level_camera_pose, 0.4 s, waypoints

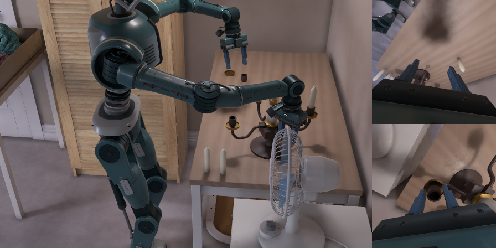R 328 963 1382, 0 100 0, -67 0 74, 42. L 188 897 1855, 12 97 -23, 88 0 47, 72. Base. Camera 1940, -2 54 84, 100 3 0
R582741596500600500433500574042 L547724714512597477588500547072 B500500500

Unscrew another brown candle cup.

R582741596500600500432500574038
